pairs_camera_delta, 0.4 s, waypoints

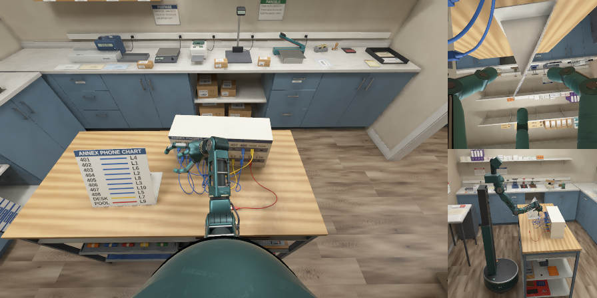R -212 43 759, -89 32 32, -23 29 -93, 80, tips 0 -49 152, 42 24 153, -42 24 153. Base. Head 0 50. Camera 828, 0 -64 -77

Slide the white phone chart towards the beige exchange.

position x=-70 y=+19 z=+14 rotation rx=+4.5 ry=-15.5 rz=+2.9 grip=+1 thumb thumb_x=+0 thumb_y=+0 thumb_z=+0 index index_x=+0 index_y=+0 index_z=+0 middle middle_x=-1 middle_y=+0 middle_z=+0 | base forward=+0 left=+0 turn_left=+0.0
